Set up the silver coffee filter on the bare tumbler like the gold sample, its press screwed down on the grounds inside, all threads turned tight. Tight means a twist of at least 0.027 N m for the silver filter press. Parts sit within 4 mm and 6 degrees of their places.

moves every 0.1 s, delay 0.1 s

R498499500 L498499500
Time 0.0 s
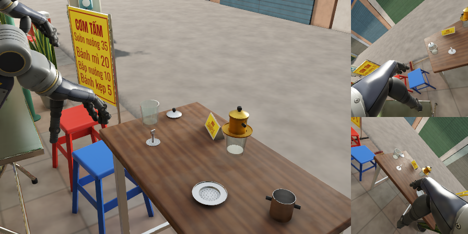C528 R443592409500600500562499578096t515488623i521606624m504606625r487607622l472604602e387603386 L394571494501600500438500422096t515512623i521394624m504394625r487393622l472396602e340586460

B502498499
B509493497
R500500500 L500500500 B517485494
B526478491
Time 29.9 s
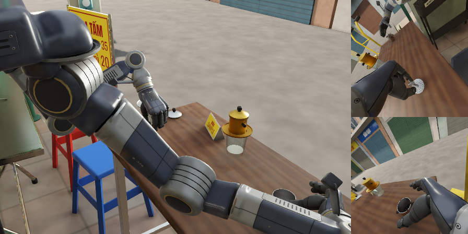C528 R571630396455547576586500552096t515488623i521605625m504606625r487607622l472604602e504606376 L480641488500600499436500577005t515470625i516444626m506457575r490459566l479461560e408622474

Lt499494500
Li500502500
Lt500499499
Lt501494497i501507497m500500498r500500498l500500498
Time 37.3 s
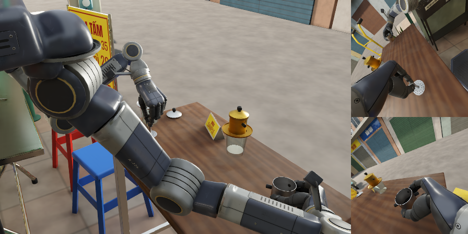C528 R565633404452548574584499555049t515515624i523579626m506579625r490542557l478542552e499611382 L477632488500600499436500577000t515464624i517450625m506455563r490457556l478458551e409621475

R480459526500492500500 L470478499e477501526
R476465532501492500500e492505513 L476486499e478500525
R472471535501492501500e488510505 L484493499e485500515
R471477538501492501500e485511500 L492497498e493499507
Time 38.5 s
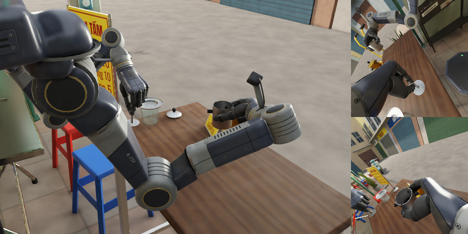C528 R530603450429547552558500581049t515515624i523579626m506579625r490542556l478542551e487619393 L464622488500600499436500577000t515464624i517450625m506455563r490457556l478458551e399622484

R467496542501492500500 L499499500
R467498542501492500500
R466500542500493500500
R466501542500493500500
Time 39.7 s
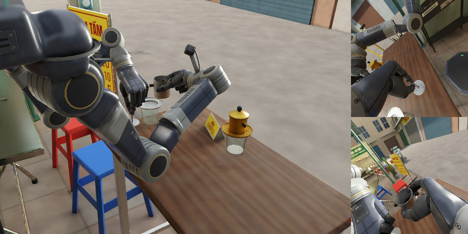C528 R487607505415547523526500597049t515515624i523579626m506579625r490542556l478542551e480615413 L464622488500600499436500577000t515464624i517450625m506455563r490457556l478458551e400622485

R475512531501494500500
R483511520501496500500
R491510510500498499500
R498506504
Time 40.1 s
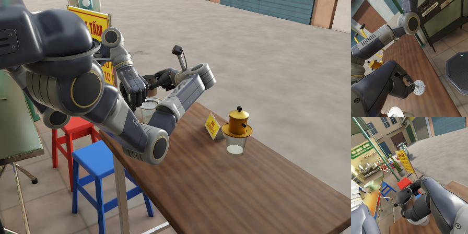C528 R476612519413547514516500599049t515515624i523579626m506579625r490542556l478542551e480611421 L464622488500600499436501577000t515464624i517450625m506455563r490457556l478458551e399622484

hold
R500499499
hold
hold
hold
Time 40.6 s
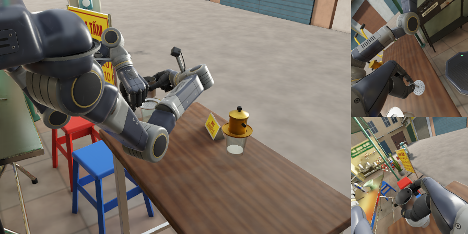C528 R475614520413548514516500599049t515515624i523579626m506579625r490542556l478542551e480610422 L464622488500600499436501577000t515464624i517450625m506455563r490457556l478458551e399622484

hold
R500499498
R501500497 L500499498
hold
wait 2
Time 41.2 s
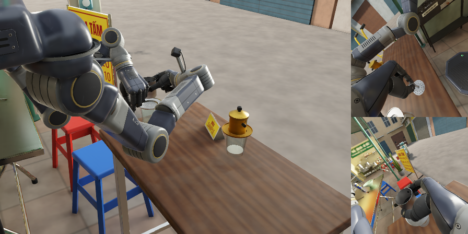C528 R476614519413548514516500599049t515515624i523579626m506579625r490542556l478542551e480610421 L464622488500600499436501577000t515464624i517450625m506455563r490457556l478458551e400622484

R499505499
R500512500 L499500499
R500516500
R500515500
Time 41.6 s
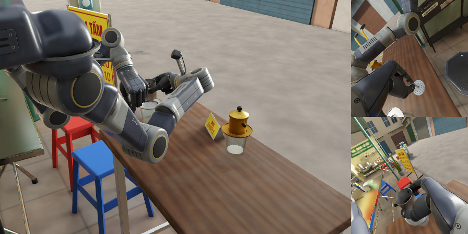C528 R476617520413548514516500599049t515515624i523579626m506579625r490542556l478542551e479611421 L464622488500600499436501577000t515464624i517450625m506455563r490457556l478458551e400622484

R500512500
R500509500
R499507499
R499507499
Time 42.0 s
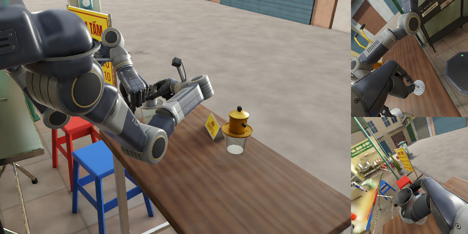C528 R476623520413548514516500599049t515515624i523579626m506579625r490542556l478542551e479611421 L464622488500600499436501577000t515464624i517450625m506455563r490457556l478458551e399622484

hold
R500502499t501524495m500489498r500501499
hold
hold
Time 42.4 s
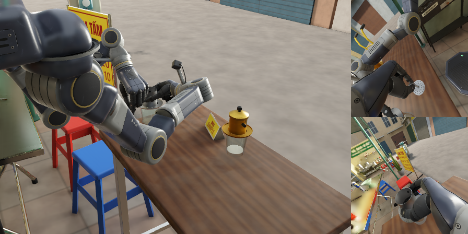C528 R476624520413547514516499599049t516515624i524579626m507579625r490542556l478542551e479611421 L464622487500600499436501577000t515464624i517450625m506455563r490457556l478458551e399622484

L500493500500499501500e502497508
L501484501501498501500e504492518
L503471507502497502500e506482534
L505461512503495504500t504487496e509471546
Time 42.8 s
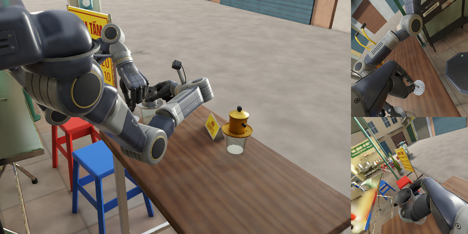C528 R476624520413547514516499599049t516515624i524579626m507579625r490543556l478542551e479611421 L464619488499600500435499576000t515464624i517450625m506455563r490457556l478458551e400620488

L509458521504494505500e513462549
L514460529504494504500e515457546
L518467537504494504500e510453543
L520477542505494504500e502451540
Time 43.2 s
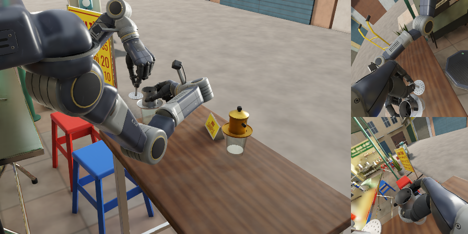C528 R476624520413547514516499599049t516515624i524579626m507579625r490543556l478542551e479611421 L469600499492599506429490570000t516464624i517450625m506455563r490457556l478458551e405605508

L520491542505494504500e496456532
L518503537504494503500e494465523
L511510525503496502500e495482512
L504512512502498501500e497497503
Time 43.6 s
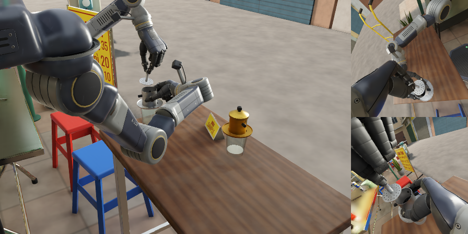C528 R476624520413548514516499599049t516515624i524579626m507579625r490543556l478542551e479611421 L476597515485598510425482563000t516464624i517450625m506455563r490457556l478458551e405586522

L501508502
hold
L500500499
hold
hold
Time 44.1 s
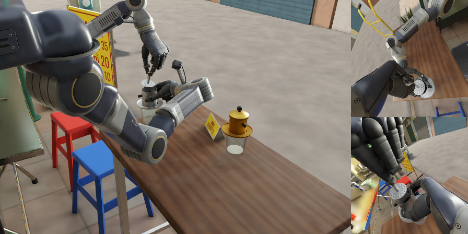C528 R476624520413547514516499599049t516515624i524579626m507579625r490543556l478542551e479611421 L478601519484598512424480561000t516464624i517450625m506455563r490457556l478458551e404585523

Rt499524495
Lt502488496
L500504499
L500509500
L500511500
L501511499
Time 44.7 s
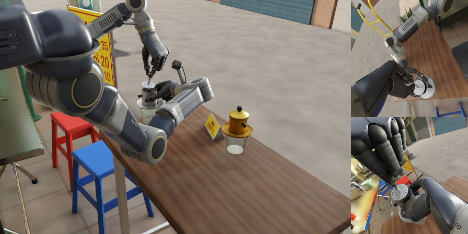C528 R476624520413547514516499599049t516515624i524579626m507579625r490543556l478542551e479611421 L478602519484598512424480562000t516464624i517450625m506455563r490457556l478458551e403587522

L501510499
L501509499
L500508499500500499500
L499507499499500498500
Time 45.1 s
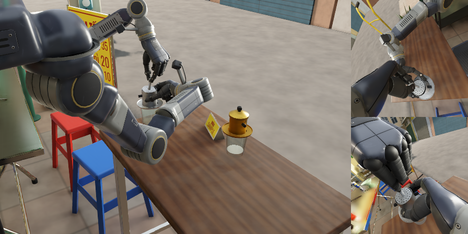C528 R476624520413547514516499599049t516515624i524579626m507579625r490543556l478542551e479611421 L478607519484598512424480561000t516464624i517450625m506455563r490457556l478458551e403589521

L497506501497499495500
L495505502494499493500
L494506503493500491500
L494507503493500491500
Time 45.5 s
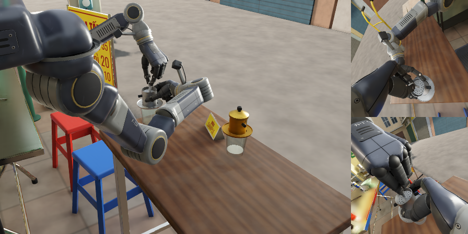C528 R476624520413547514516499599049t516515624i524579626m507579625r490543556l478542551e479611421 L478610519490599507422488562000t516464624i517450625m506455563r490457556l478458551e399594520

L496507502495500494500
L498506500498500497500
L498506500
L498507500
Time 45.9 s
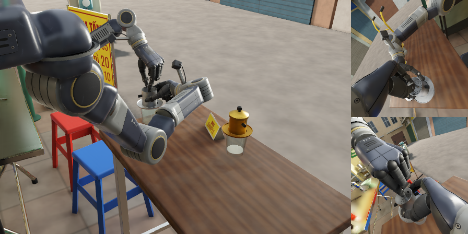C528 R476624520413547514516499599049t516515624i524579626m507579625r490543556l478542551e479611421 L476613520500600500422500562000t516464624i517450625m506455563r490457556l478458551e394599517

L498506500
L497504500
hold
hold
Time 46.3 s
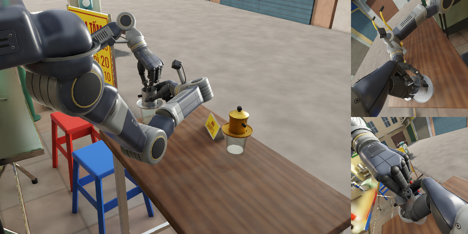C528 R476624520413547514516499599049t516515624i524579626m507579625r490543556l478542551e479611421 L476616521500600500422501562000t515463624i517450625m506455563r490457556l478458551e393600516

hold
L498502500500512500500
L498502499500525500500
L498502500500535501500
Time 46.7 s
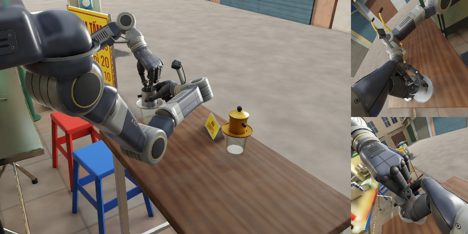C528 R476624520413547514516499599049t516515624i524579626m507579625r490543556l478542551e479611421 L475616521501600499426501567000t515463624i517449625m506455563r490457556l478458551e394599517

L498502500500541501500e527471511
L499502499500544501500e527463512
L499502499500544501500e527456512
L499502500500544500500e529453508
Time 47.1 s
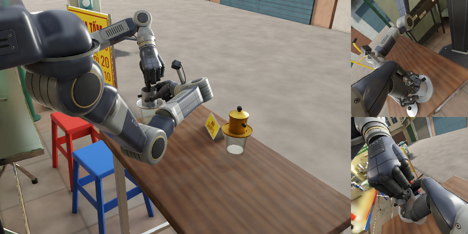C528 R476624520413547514516499599049t516515624i524579626m507579626r490543556l478542551e479611421 L475616520500600499475501597000t515463624i517450625m506455563r490457556l478458551e404587522

L499502500500543500500e531456501
L500502500501535500500e527463497
L500502500501524500500t502491497i502509496e521470497
L499501501500513500500t500497499i500503499
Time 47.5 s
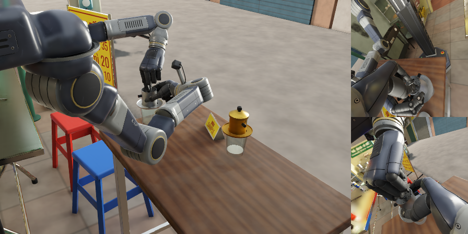C528 R476624520413547514516499599049t516515624i524579626m507579626r490543556l478542551e479611421 L475616520500600500534501594000t516463624i517450625m506455563r490457556l478458551e416569523

L499499501t500501500i500499500
L499493500t500502500i499498500e503488501
L499486500501497500500t500504500i500497500e499481504
L499487499501483500500t500504500i499497500e486493508
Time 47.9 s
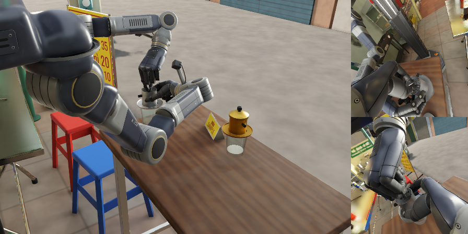C528 R476624520413547514516499599049t516515624i524579626m507579626r490543556l478542551e479611421 L475615520499600499545501589000t516465624i517447625m506455563r490457556l478458551e418563523

L499494499500466500500t500505501i499491500m500500502r500501502l501502502e471507513
L499499500499454500500t500502500m500501507r500502506l501503503e457512516
L499500500500447500500m500501505r500501504l501502506
L499500499500445500500r500501503e443514512
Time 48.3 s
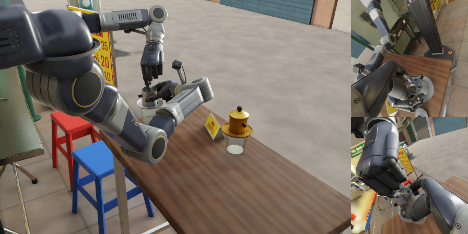C528 R476624520413547514516499599049t516515624i524579626m507579626r490543556l478542551e479611421 L475612520499600500511500599005t515469624i516442625m506455564r490458557l478459552e406563529

L499499499500444499500m500501504r500500502l500500503e443510508
L499499499500445499500l500500502e447504504
L500499499500447499500t500500501r500500502l500500502
L501499498500452499500m500500502r500500502e467489501
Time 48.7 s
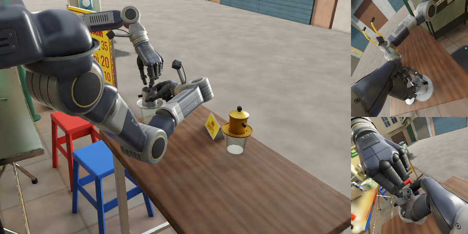C528 R476624520413547514516499599049t516515624i524579626m507579626r490543556l478542551e479611421 L475612521499600500427499569006t515469624i515438625m507457571r490459562l478461557e382567533

Rt498524495 L501499498500457499500m500499502r500500502
L500500498500460499500r500500502l501500501
L500500498500461499500e495498500
L500500498500460500500e507520498
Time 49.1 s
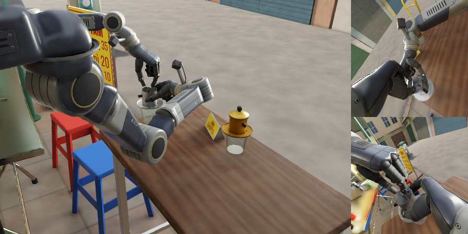C528 R476624520413547514516499599049t516515624i524579626m507579626r490543556l478542551e479611421 L475612521500600500400500509007t515469625i515438625m507457574r490459565l478461559e372561533

L500499499500458500500r500501501e517522498
L501499499500455500500
L501499499500453500500
L500499499501454500500e543499499
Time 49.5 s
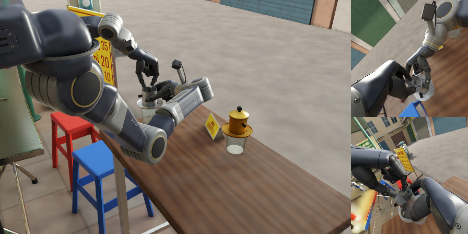C528 R476624520413548514516499599049t515515624i524579626m507579626r490543556l478542551e479611421 L474612521501600499414500449007t515469625i515438625m507456574r490460566l479461560e377567533

L500500499501459501500
L500500499500475501500
L499500499500491501500
L498500499500498501500
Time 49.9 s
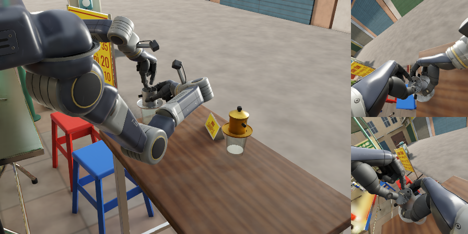C528 R476624520413547514516499599049t515515624i524579626m507579626r490543556l478542551e479611421 L475611521502600500454501411007t515469625i515438625m507456574r490460566l479461560e392567532

hold
hold
hold
L500506499t500496499i500502499
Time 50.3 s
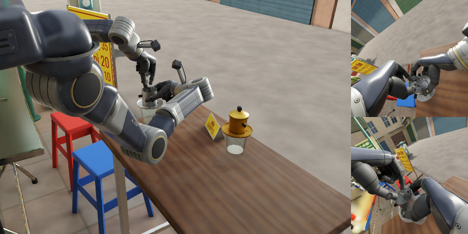C528 R476624520413547514516499599049t515515624i524579626m507579626r490543556l478542551e479611421 L474612521501600500455500411007t515469625i515438625m507456574r490460566l479461560e392567532

L501511499t500492498i501506498m500500498r500500498l500500498
L501509499t499494500i500504501m499500500r500499500l500499500
L500505499i500501501r500500501l500500501
L499502499500503500500t500499501i500501501r500500501l500500501e497497501
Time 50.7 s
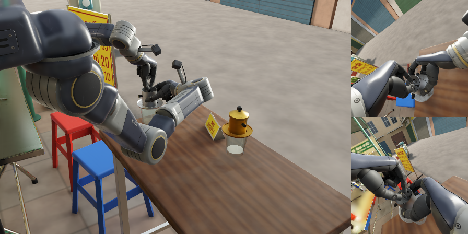C528 R476624520413547514516499599049t515515624i524579626m507579626r490543556l478542551e479611421 L475615521501600500455500411000t515463624i516441625m506456573r490460565l479461559e392569531

L499500499500510500500t500496500i500506500m500500501
L500499499500528500500t500495500i500505500
L500500500500545500500t500495500i500501500e459497503
L499500499500550500500t501496498i501505497e458487503
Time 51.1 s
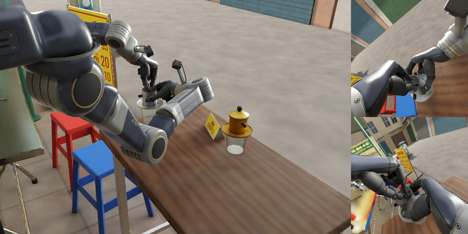C528 R476624520413547514516499599049t515515624i524579626m507579626r490543556l478542551e479611421 L475615521500600500438500421000t515461625i516443626m506457574r490460566l479461560e387568532

L498501498500549500500t501493497i502508497m500500497r500500498l500500498e469469503
Rt500524495 L499500499499544500500t501494497r500500497e480458503
L500500499499538499500t501493498i502510498m500500497l501500497e491474501
L500500499499535499500i501509497m500500497r500500497
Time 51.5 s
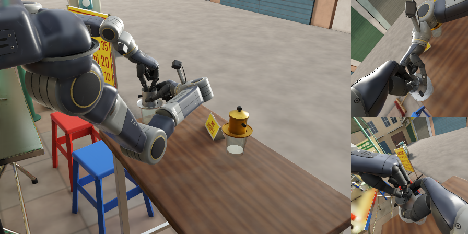C528 R476624520413547514516499599049t515515624i524579626m507579626r490543556l478542551e479611421 L475616521499600500401499488000t515459624i517444626m506456572r490460564l478461558e373556534

L500500499500536499500t502492498i501510497m500500497l501499498
L500500499500539499500t502490497m500500497r500499497l500499498
L500499499499541500500t502488496i501511496m500500497l500500498e521521499
L500500498500546501500t502487495i502512495m500500497r500499498l500500498
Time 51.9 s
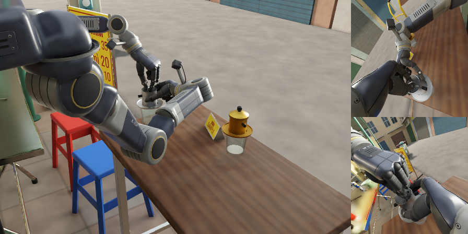C528 R476624520413547514516499599049t516515624i524579626m507579626r490543556l478542551e479611421 L475615521500600500406500535000t515460624i517445626m506456569r490460561l479460556e374562533

L500500498500552500500t502486495i502513495m500500497r500499498l500499498e544506498
L500500498500555500500t503485495i503514495m500500497r500499498l500499498
L500499498500556500500
L500500498501556500500t503485494i502514495m500499498r500499498l500499498e562489486
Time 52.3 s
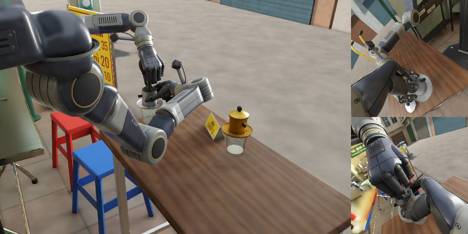C528 R476624520413547514516499599049t516515624i524579626m507579626r490543556l478542551e479611421 L475616521500600499465501594000t515460625i517446626m506456565r490458558l478459553e391565532

L500500498501555500500
L499500498501545501500
L499499498501531501500t503485495i502511496m500500499r499499499
L499498499501517500500t501493498i501505498
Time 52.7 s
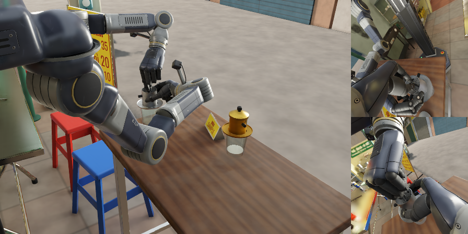C528 R476624520413547514516499599049t516515624i524579625m507579626r490543556l478542551e479611421 L475616520500600499535501594000t515461625i516447625m506455563r490458557l478458551e414562526

L499498500501507500500t500499500i500499500m500500501r500500501
L499493500t500501500i500498500m500500501r501501501
L499488500t500502500i500497500e503489500
Re502498501 L499489499501487500500t500503499i499496500e492494505
